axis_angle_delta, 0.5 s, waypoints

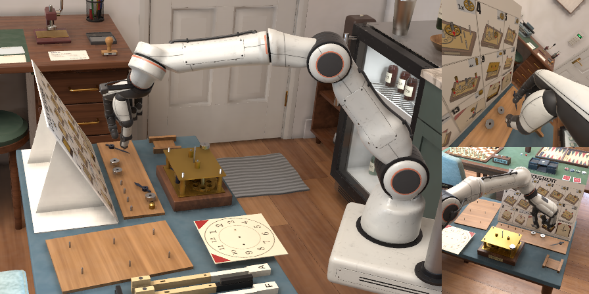R 783 98 93, 0 -3 -100, 76 -65 2, 19, tips 22 38 177, 22 95 178, 9 61 105, -14 57 94, -30 56 84. Base. Camera 70 1614 913, 25 -86 -45, -95 -31 7

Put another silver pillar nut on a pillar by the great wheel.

position: 1.3 0.4 -5.6; rotation: 0.05 -0.08 1.00 14.8; gripper: 1.9; thumb: 0.0 0.0 0.1; index: 0.0 0.0 0.0; middle: 0.0 0.1 0.0; ring: 0.0 0.0 0.0; little: 0.0 0.0 0.0
base: 0.0 0.0 0.0
